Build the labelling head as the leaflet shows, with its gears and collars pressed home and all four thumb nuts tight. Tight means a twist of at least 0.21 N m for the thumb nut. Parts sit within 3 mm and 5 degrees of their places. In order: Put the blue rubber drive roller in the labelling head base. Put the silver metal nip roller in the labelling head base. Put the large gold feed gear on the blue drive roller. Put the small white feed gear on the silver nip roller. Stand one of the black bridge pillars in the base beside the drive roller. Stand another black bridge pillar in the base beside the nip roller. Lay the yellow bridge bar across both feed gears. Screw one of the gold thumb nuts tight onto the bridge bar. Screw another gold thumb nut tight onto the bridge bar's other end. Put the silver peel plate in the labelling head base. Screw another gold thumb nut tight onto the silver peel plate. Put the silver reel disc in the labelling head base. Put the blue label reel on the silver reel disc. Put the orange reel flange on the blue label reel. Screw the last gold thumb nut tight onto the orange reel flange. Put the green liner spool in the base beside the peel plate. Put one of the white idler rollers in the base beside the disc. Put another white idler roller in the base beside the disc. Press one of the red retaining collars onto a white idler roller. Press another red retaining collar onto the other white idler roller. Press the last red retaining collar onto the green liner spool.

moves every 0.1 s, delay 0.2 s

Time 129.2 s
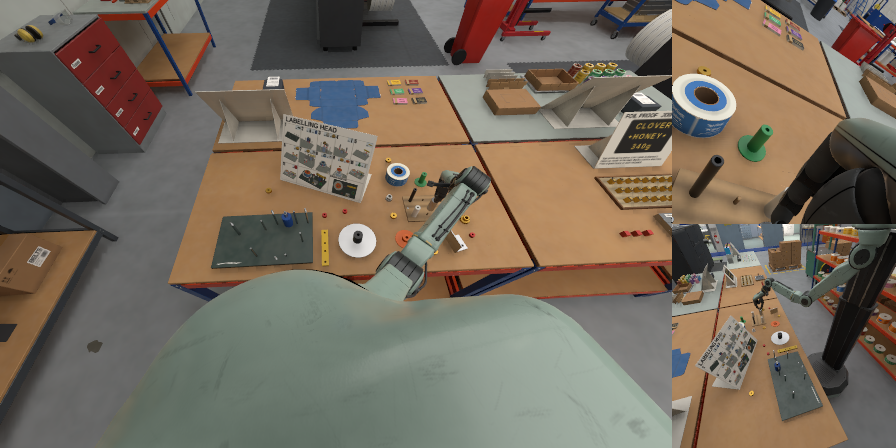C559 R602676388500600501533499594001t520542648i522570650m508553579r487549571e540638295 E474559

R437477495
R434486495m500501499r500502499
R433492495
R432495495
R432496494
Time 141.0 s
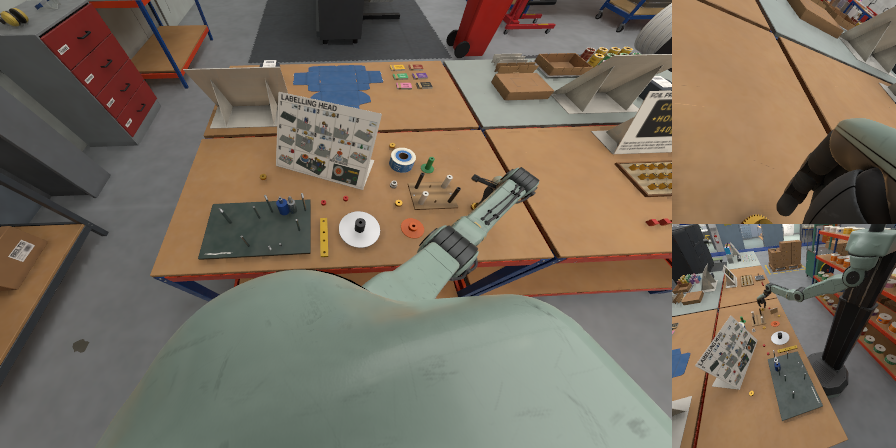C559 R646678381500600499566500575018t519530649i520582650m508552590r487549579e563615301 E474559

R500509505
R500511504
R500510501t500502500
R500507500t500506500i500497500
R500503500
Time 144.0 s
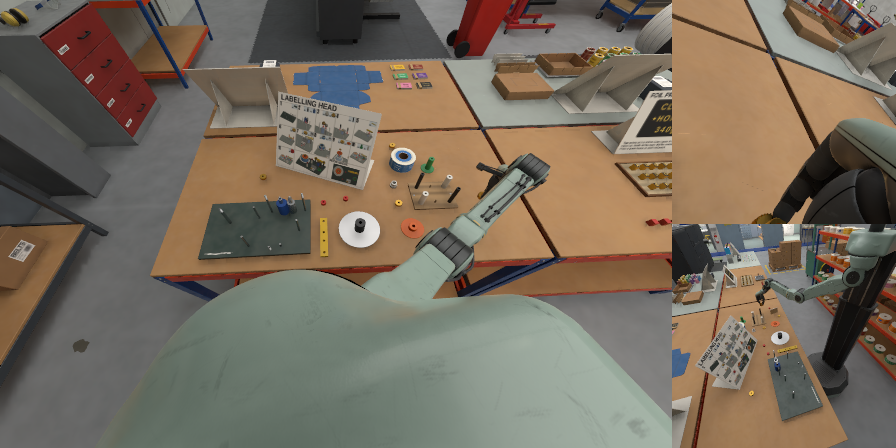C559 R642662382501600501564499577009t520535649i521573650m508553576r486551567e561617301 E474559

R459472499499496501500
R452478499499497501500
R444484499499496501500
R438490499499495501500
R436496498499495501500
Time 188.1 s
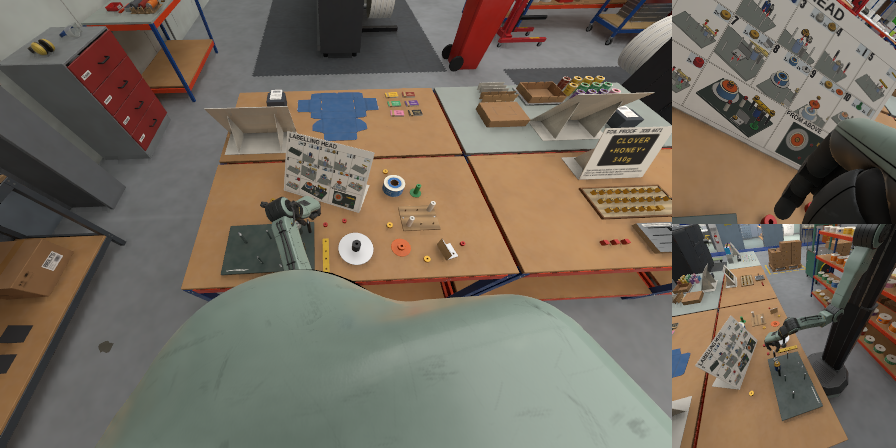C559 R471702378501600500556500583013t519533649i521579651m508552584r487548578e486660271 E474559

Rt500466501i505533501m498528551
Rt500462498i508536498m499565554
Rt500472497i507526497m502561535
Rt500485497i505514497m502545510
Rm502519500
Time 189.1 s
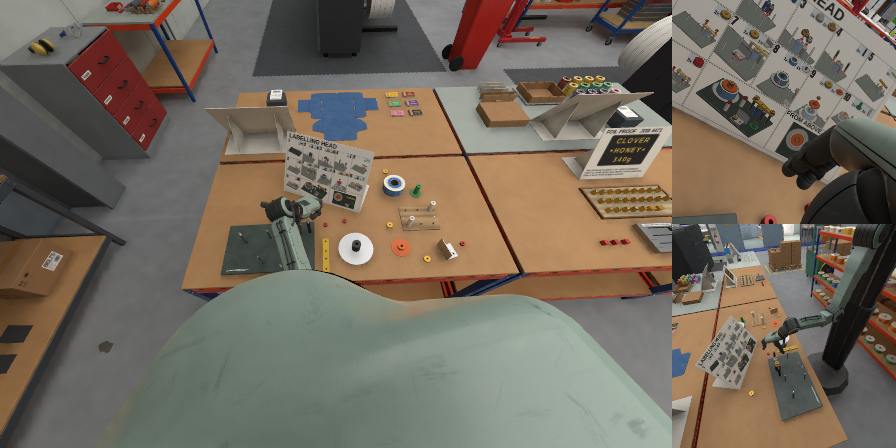C559 R471702378501600500556500583115t519488648i531624650m508622650r487548580e486660271 E474559

R504492493500504500500t500509501i500494499m500489500
R507494489500506500500t500506499i500494499m500489500
R510498485500509500500t500504499i500492500m500489500
R513502481500512500500t500507499i500490499m500490499
R515505479500514500500t500509500i500490500m500490500
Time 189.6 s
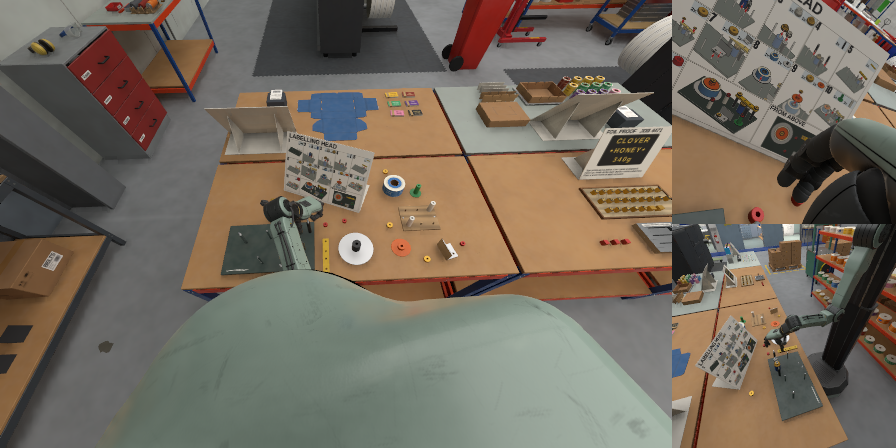C559 R474698374501600500563499577086t519502649i530610650m508604650r487548580e487660269 E474559

R516508477499516500500t500510500i500490500m500489500
R516510476499518500500t500510500i500490500m500489500
R515512477500519500500t500509500i500490500m500495500
R514515478500519500500t500509500i500490500m500496500
R513519480499519500500t500510500i500495500
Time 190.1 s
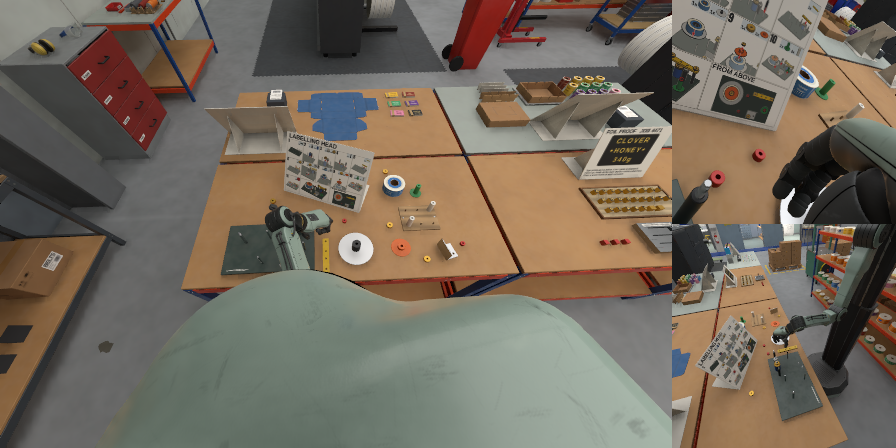C559 R482702361500600500584500555056t519515649i530593650m508588650r487548580e489662263 E474559

R512522483499519500500t500500499i500499500m500499500
R510524486500518500500t501504499i500496499m500497499r500500499
R507526489500517500500t500501500i500498500m500499500r500500501
R505526492499514500500t500504500
R503523496499511500500i500499500m500499500r500500501
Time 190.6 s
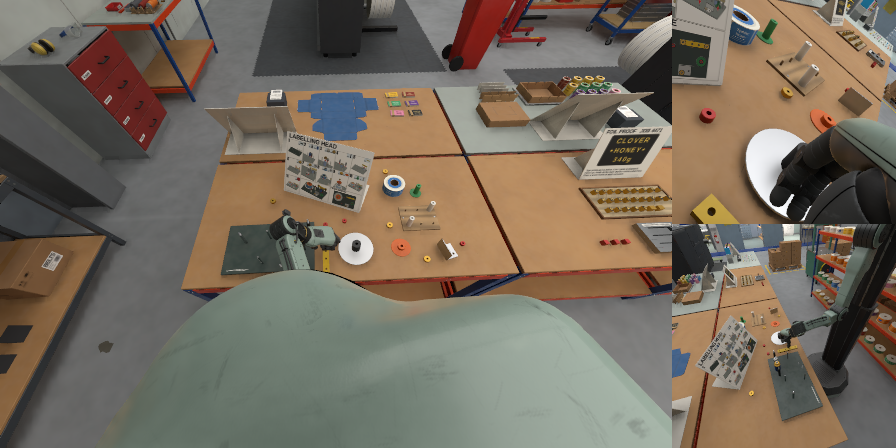C559 R489714351500600501598500521042t519524648i530585650m508584649r487548579e490662260 E474559

R502519498500509500500t501508499i500495499m500496499r500500497
R501514499500506500500t500502500i501500500m500501500r500500499
R500509499500503500500i500502500
R500505500500502500500
Rr500500501
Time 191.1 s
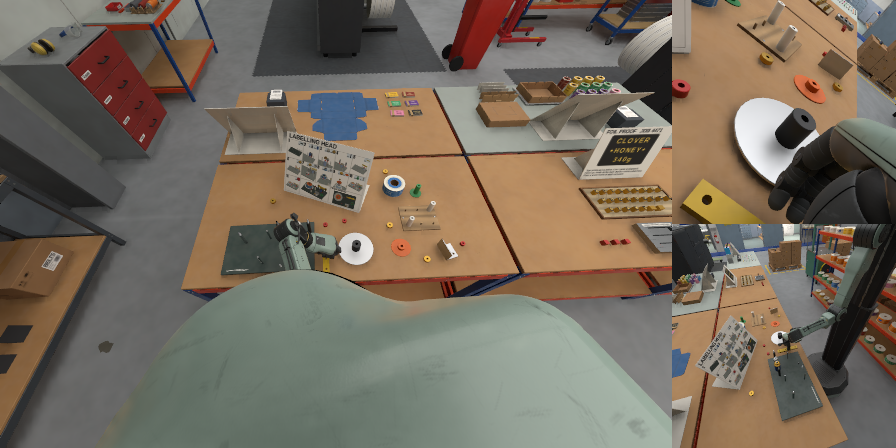C559 R490725350500600500600500503034t520529648i531583650m508583649r487548579e489662263 E474559

R500501500
hold
hold
hold
R500503499500499498500
R500507499500499497500
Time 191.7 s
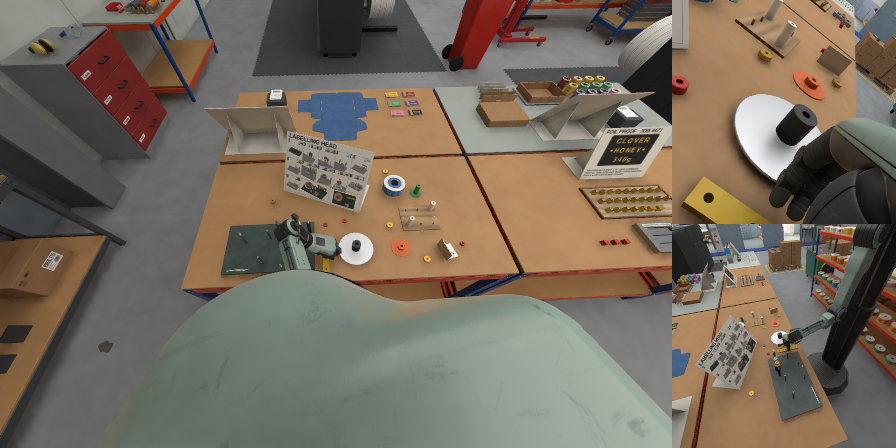C559 R490726350500600500600500502038t520528648i531585650m508585650r487548580e489662264 E474559

R500510500500499497500
R500510500t500501500i500499500m500499500
R500507500t500504500i500496500m500495500
R500503500
Rt500504500i500496500m500495500
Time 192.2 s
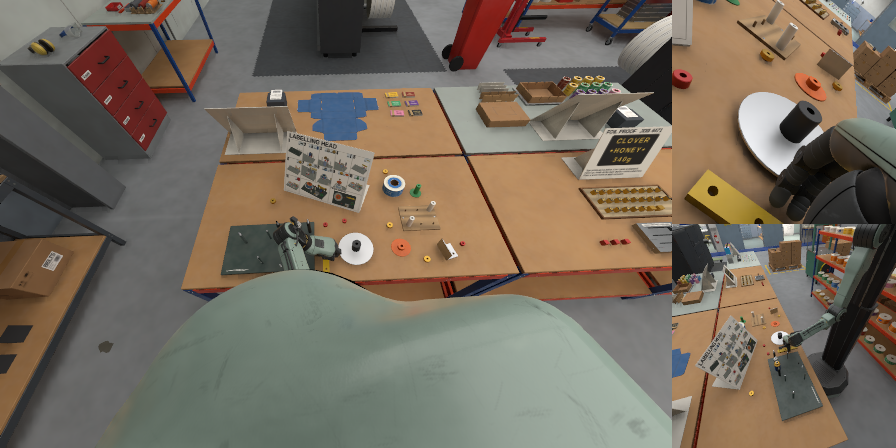C559 R490730349504600500600496504037t520528648i531585650m508585650r487548580e488662264 E474559

R501503499t500504500i500496500m500495500
Rt500504500i500496500m500495500
Rt500505500i500496500m500501500
Rt500506500i500496500
Ri500496500
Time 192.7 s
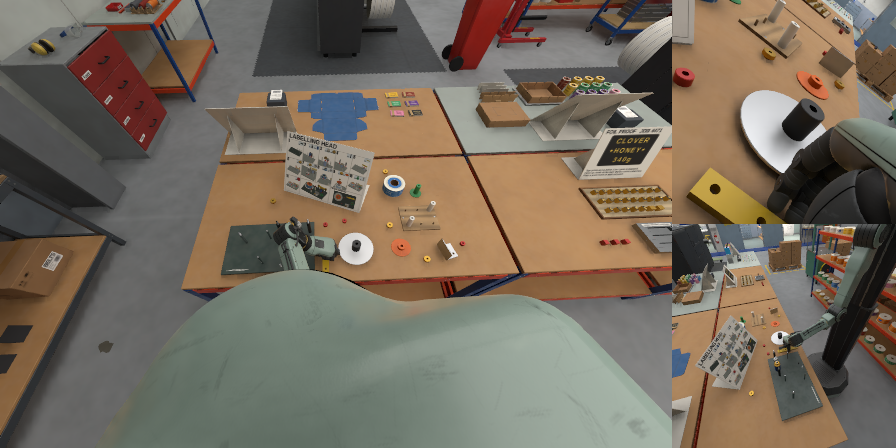C559 R490730350503600501600497504028t519530649i530578650m508577650r487548580e488662265 E474559

Rt501507499i500501500
Ri500499499m500497499r500500499
Rt501512497i499496499m500495499r500500497
Rt502515496i499493498m500494498r500500496
hold
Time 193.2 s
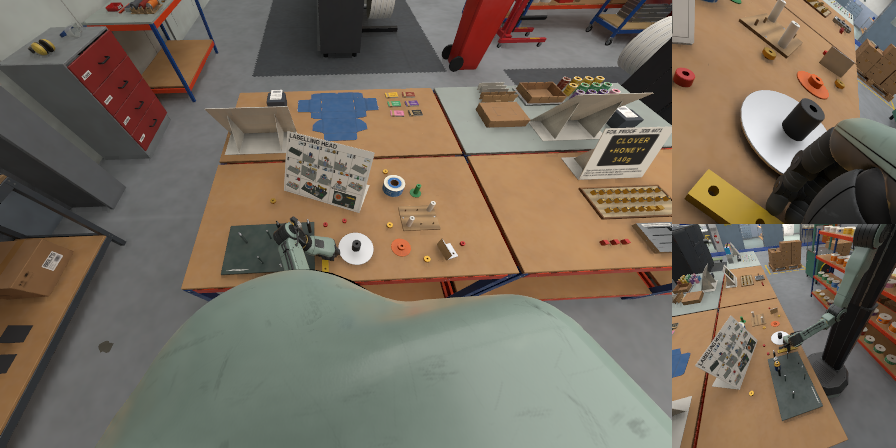C559 R490730350503600501600497504027t519532649i531577650m508579650r487548580e488662265 E474559

Ri499493498m499495499r500500497
Rr500500497
Rt501513497r500500497
R501501499r500501497
R501498499r500501497
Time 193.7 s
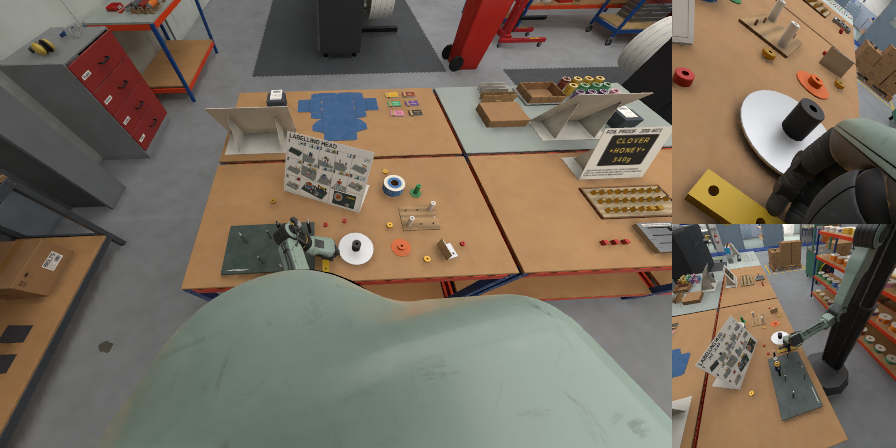C559 R490730350503600501600497504023t519534649i530576650m508576649r487549574e488662265 E474559

R501495499
R500493500m500496498r500501497
R500495500
R500495500m500495498r500501498
R500496500
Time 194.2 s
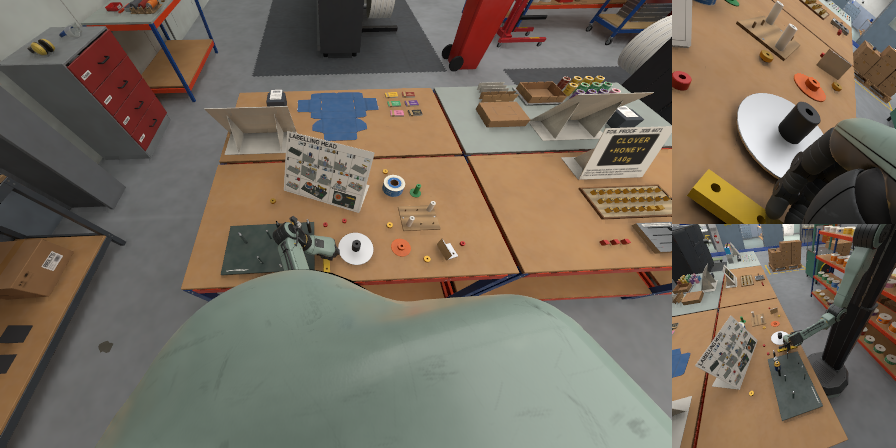C559 R490728349504600500600496504017t519538648i530573649m508576650r487550570e488662264 E474559

hold
hold
R503500495
R506501490t502509498i500495499m500494497r500501499
R508501485
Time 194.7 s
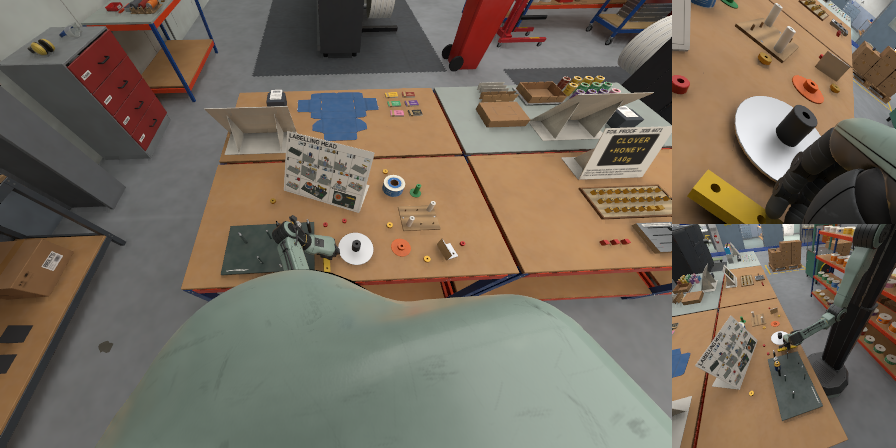C559 R490727349504600500600496504017t519539648i530573649m508576650r487551568e488662264 E474559

R509501482
R510502481
R510503482
R508503486
R505503491
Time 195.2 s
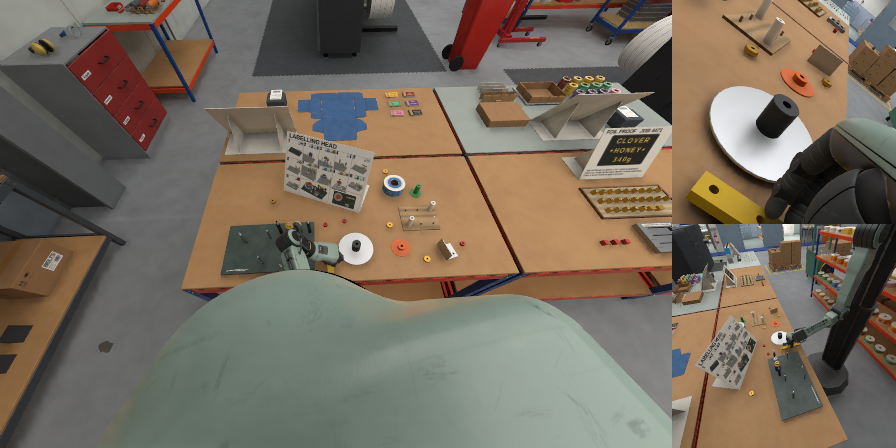C559 R495728341503600500600497504016t519539648i531572649m508576650r487552567e492663255 E474559

R502502496
hold
hold
Rt501505499i499498499m500496499
Rt501500500i500501500m500499500
R500500499t500499500m500501500
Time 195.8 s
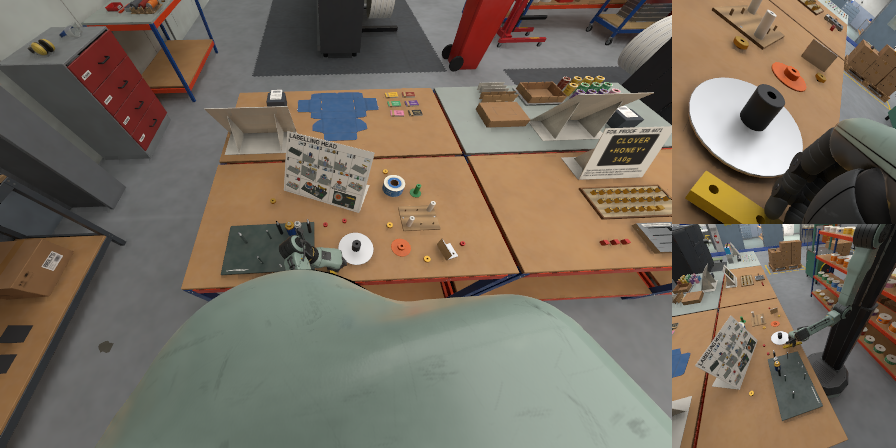C559 R497729337504600500600496504016t519539648i531572649m508576649r487552567e494663251 E474559

R500499500
R500494500t500499500i500501500m500502500
R500489500t500498500i500503500m500503500r500499501
R500487500t500494500i500508500m500506500r500498506
R500488500t500491500i500510500m500507500
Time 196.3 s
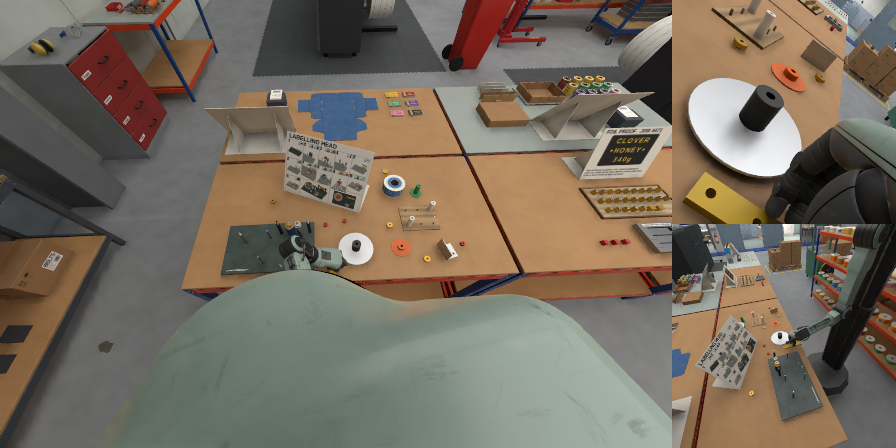C559 R497728336504600500600496504019t519537648i531573649m508577650r487552567e494663250 E474559

R500493500m500505500r500499506
Rm500502500r500499506
Rr500499506
hold
Ri500501501
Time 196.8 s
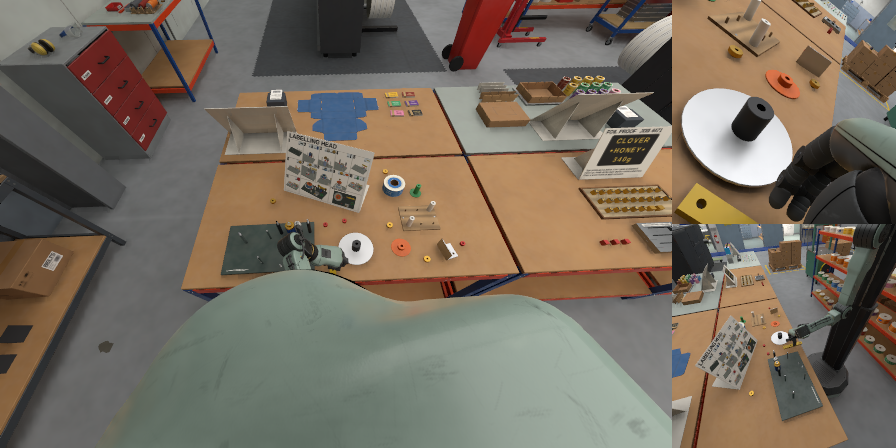C559 R497723336504600500600496504037t519528648i531584649m508585650r487549575e494663250 E474559

Rt500495501i499507502m500495498r500500501
Rt500483503i496519503m498480485
Rt500470502i495530501m499470463
Rt501467499i494531498m500474453
Rt501476496i493521496m501489463
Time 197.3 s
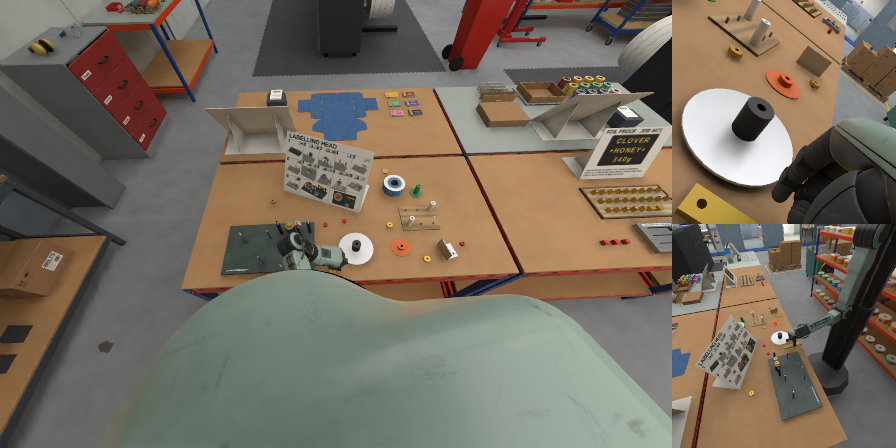C559 R497723336504600500600496504048t519517651i528598652m507570640r487548580e494663250 E474559

Ri494510497m501498478
Rm500500490
Rm500500495
Rt500506501i500499500m500500498
R500499500t500510501i500496501
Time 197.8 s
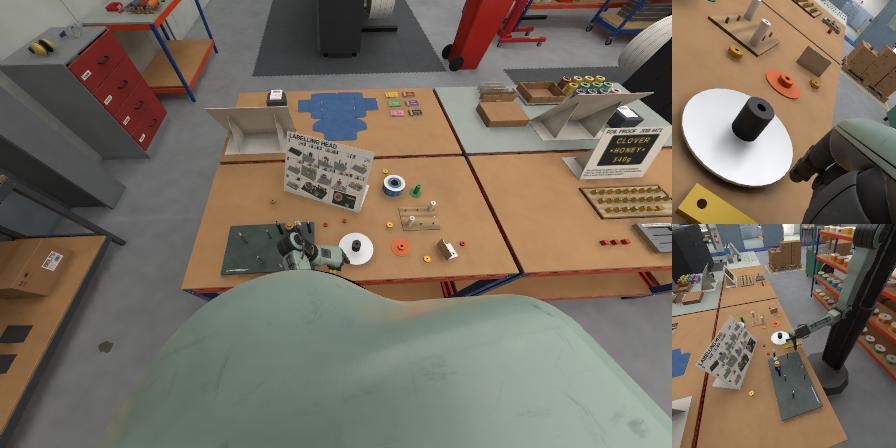C559 R497723336504600500600496504082t520487647i520624649m508552591r487549580e494663250 E474559

Rt500512501i500493501
R500498500t499511500i499493500
R500497500t499510500i499494499
R500496500t500510500i500496498
R500497499t500509497i500495499
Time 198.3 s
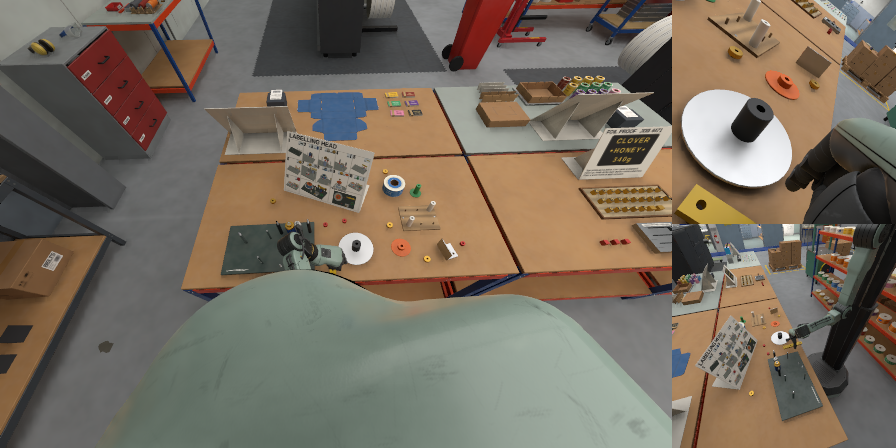C559 R497722336504600500600496504061t520502649i519612651m508552590r487549580e494663250 E474559

R500500498500500501500t500511490i500493500
R500503499t501511484i500490496
R500505499t502508486i501489490
R500507499500500501500t502505489i502490485
R500508500t501506495i502492485
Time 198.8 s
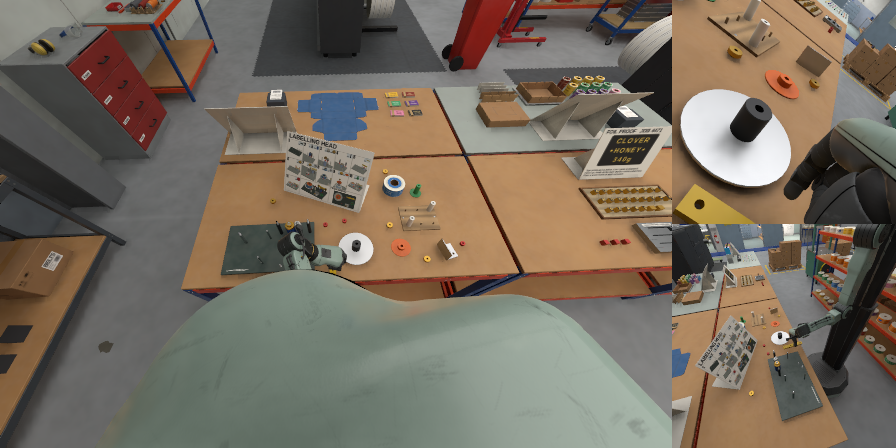C559 R497722336503600500600497504037t520520636i519600648m508552590r487549580e494663250 E474559

R500508500500500501500t501506497i502492490
R500508500t500503499i499501503m500500499
R500508500t500503499i499500505m500500497r500500498
R500508500500500501500t500497500i501498498m501500500r500500501
R500507500t500501500i501498494m500500501r500500501
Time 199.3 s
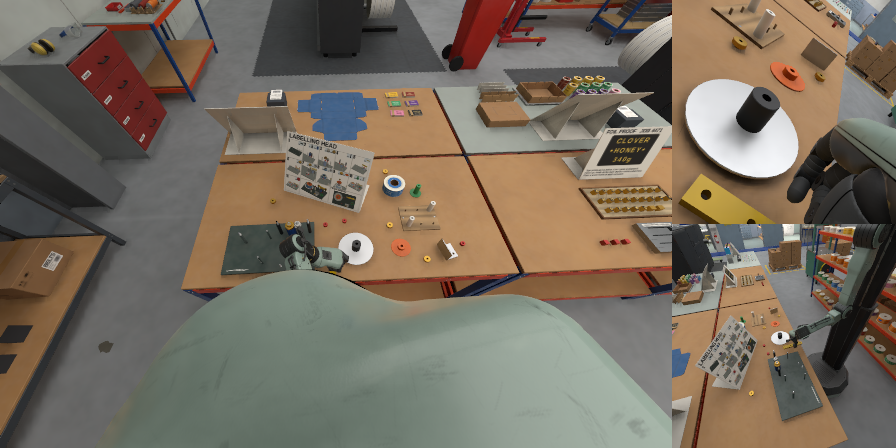C559 R497727336501600500600499504025t522527628i521590635m508552589r487549580e494663249 E474559

R500506499i501499496r500500501
R500504500i500498499
R500503500i500496499m500500499r500500499
R500503500500499501500i500499500m501500500
Rt500501500i500499500m500500499
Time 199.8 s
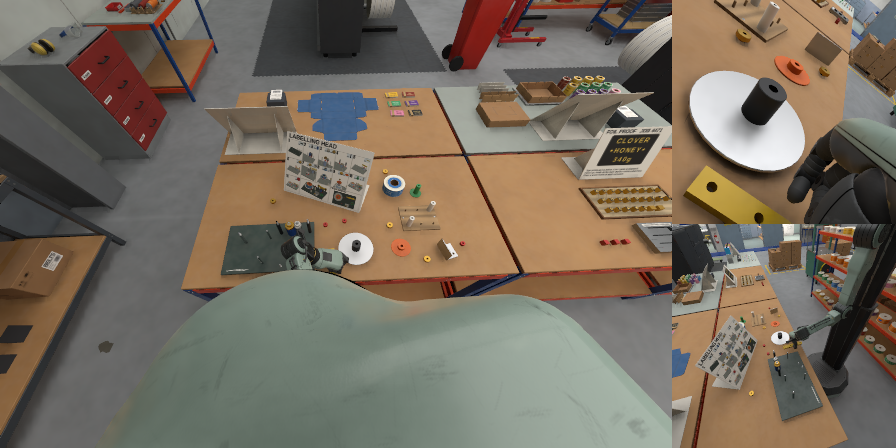C559 R497730336500600500600500504022t522528628i522586630m508552590r487549580e494663250 E474559

R500501500t500499500m500500501
Rr500500501
hold
R500500500
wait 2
R502504500500499500500
R503508500500498500500
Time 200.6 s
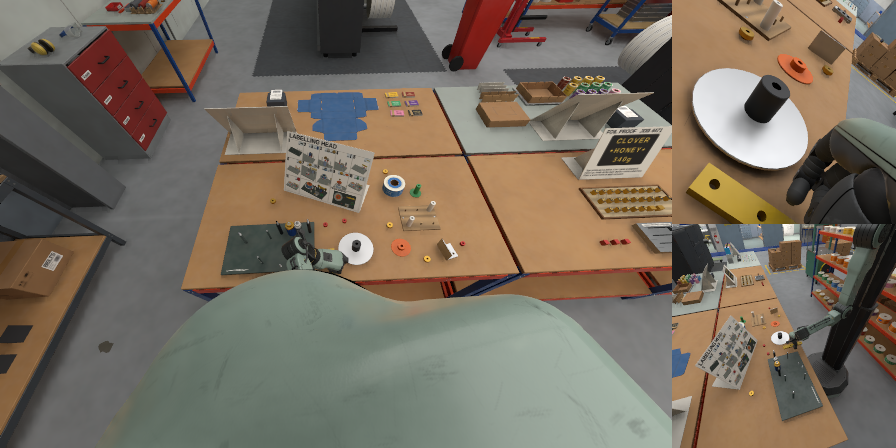C559 R497731336500600500600500505022t522527628i522585630m508552590r487548580e494663249 E474559

R502510499
R501509499t500501500i500498500
R500506500501499500500t500504500i500495500
R500503500t500504500
R500502500t500504500i500495500
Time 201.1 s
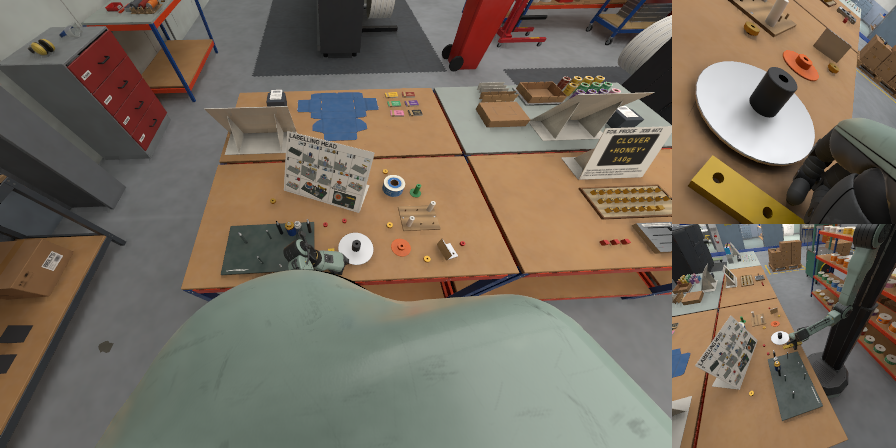C559 R498735336500600500600500506022t522527628i523584630m508552590r487548580e494663249 E474559

Rt500503500i500495500
hold
Rt500502500i500499500
Rt500499500i500499500m500500499r500500499
Rt501502499i501497499m500500497r500500497
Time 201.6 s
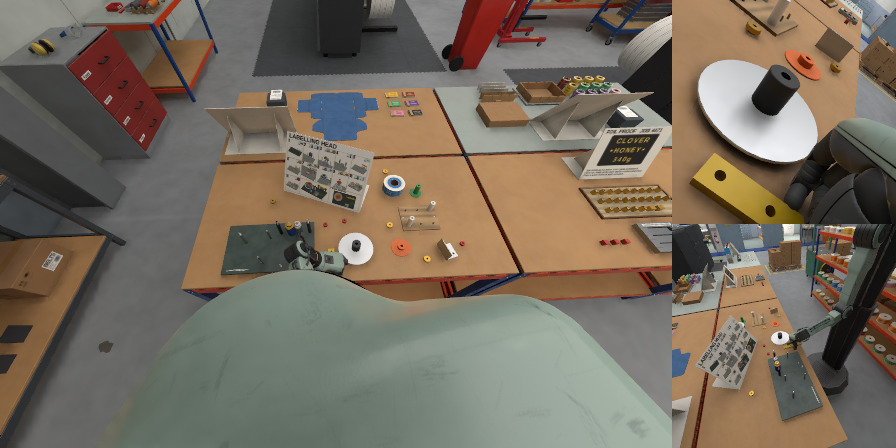C559 R498736336500600501600500507013t522533629i523577630m508552590r487548580e494663249 E474559

Rt501504498i501494498m500499496r500500496
R500498500t501505498m500500496
R500496500t500506498i501493498m500500496r500500496
R500492500m500500496
R500489500m500500496r500500497
R499482501500496499500m500500496r500501497
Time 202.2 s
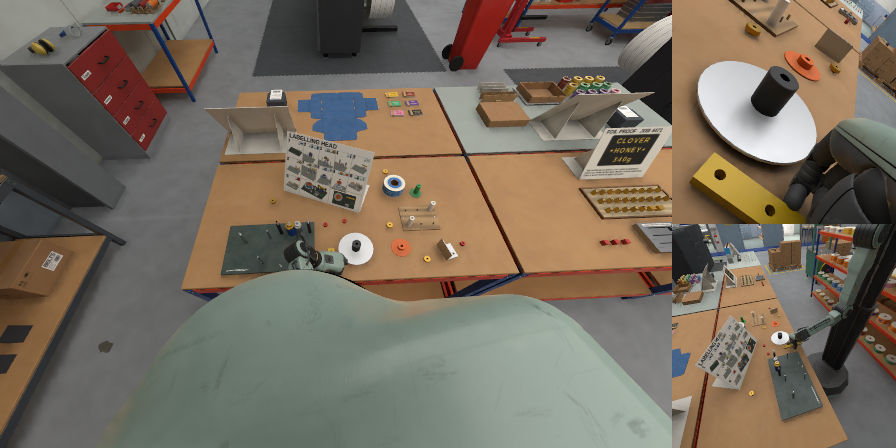C559 R498735336500600501600500507011t523534628i524576630m508552584r487549575e495663248 E474559

R497475503499490499500
R491465509500482500500i501492497m500500496r500501497
R485458514500475500500
R478459521500470500500m500501497r500501497
R473464527500467500500
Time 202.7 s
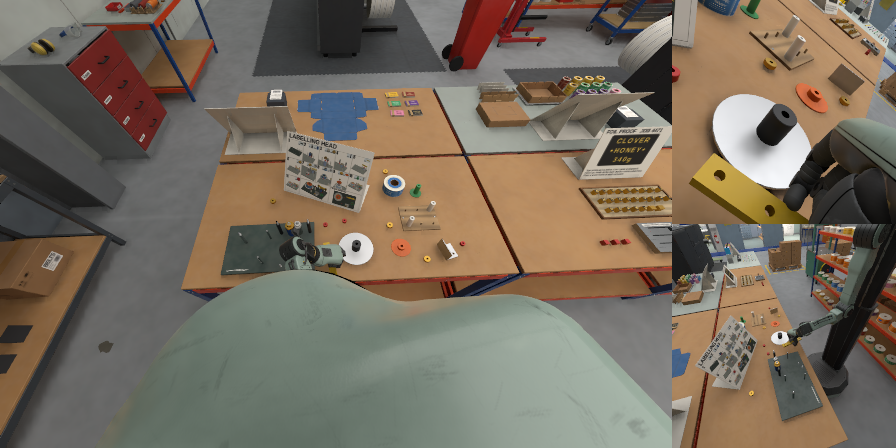C559 R495720338500600500596500528011t522535628i523576631m508552578r487550570e496664245 E474559

R469471530500466500500
R467478532500466501500m500501499r500501499
R466482533500466501500
R465484535501466501500
R463487536501466501500
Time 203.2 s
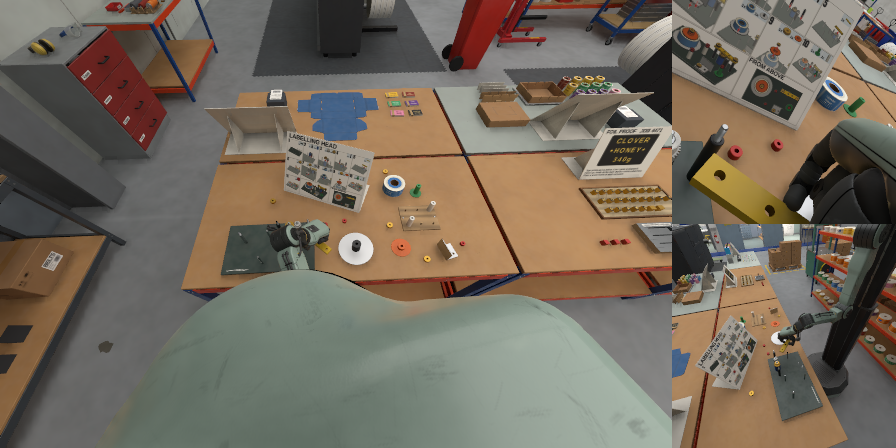C559 R479703354500600499560500580011t522535629i523576631m508554576r487551568e495663248 E474559

R462490537501468501500
R465496534501473501500
R472503528500480501500
R483508517500487501500
R492510508501493502500
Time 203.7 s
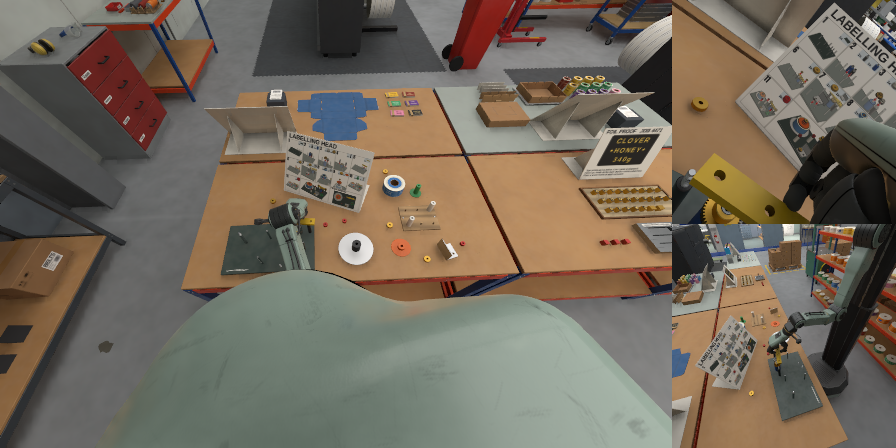C559 R459699373501600500505500600012t523535629i523576631m508554575r487551567e489662263 E474559

R497508502501497502500
hold
hold
R500501500
hold
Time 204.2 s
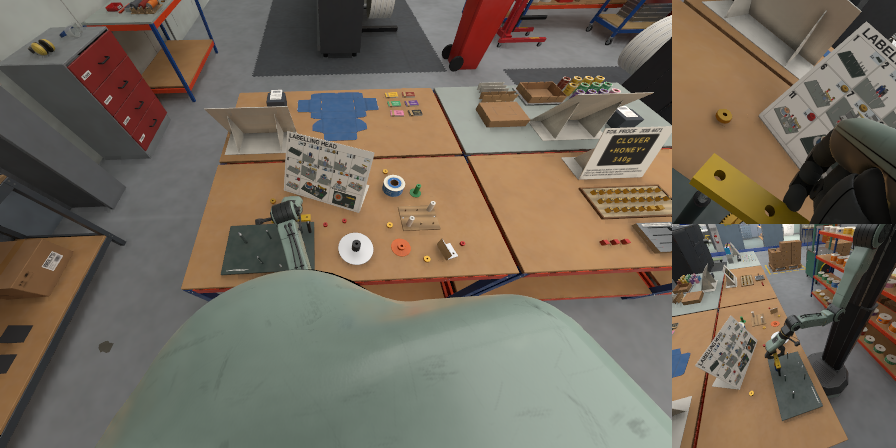C559 R455702377500600500495500600012t522535629i523576631m508554575r487551567e488661267 E473559

hold
R501503499
R501506499500500501500
R500507500
R500506501
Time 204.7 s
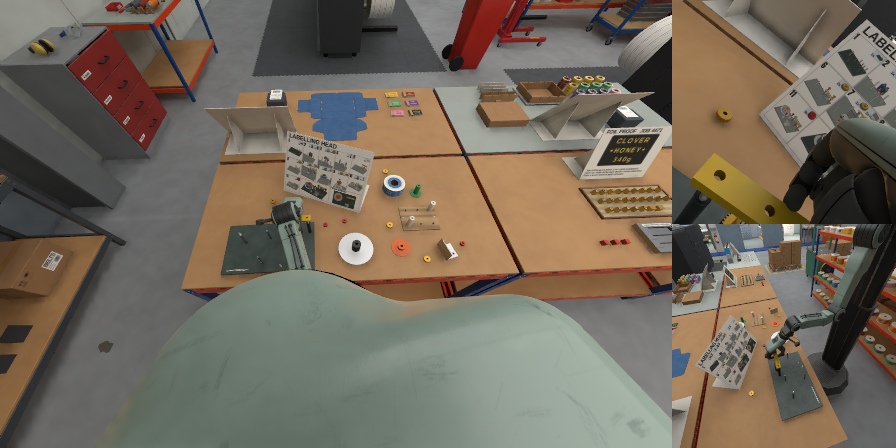C559 R456703377499600500495500600012t522535629i523576631m508554575r487551567e488661267 E474559

R500504500
R500503500
hold
R500500500
hold
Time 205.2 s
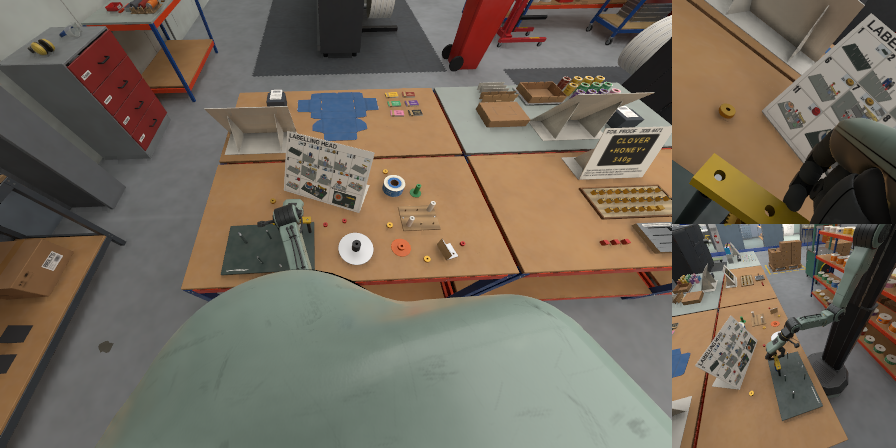C559 R456706377499600500495500600012t522535629i523576631m508554575r487551567e489661266 E474559

hold
R500503500
R500507500
R500508500
R500507500
R500505499
R500503499
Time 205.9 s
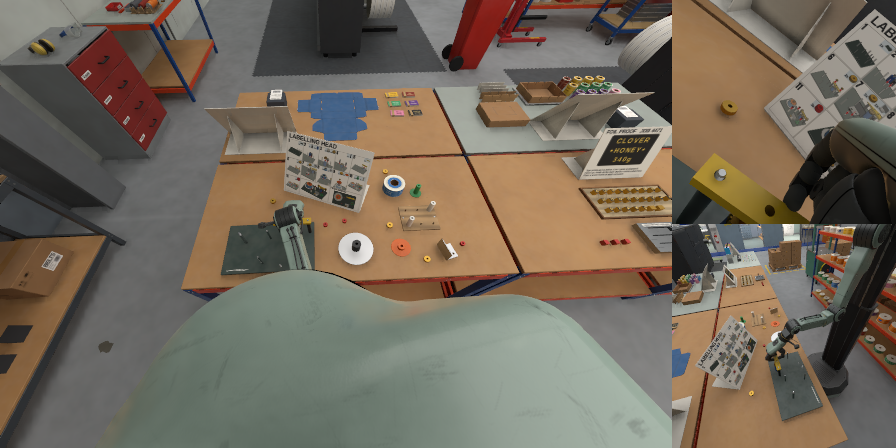C559 R456709377499600500495500600012t522535629i523576631m508554575r487551567e489661266 E474559

R500501500
hold
hold
Rt500502499i501496498
R500500500t500500501i500499500
Rt500499500i500501500
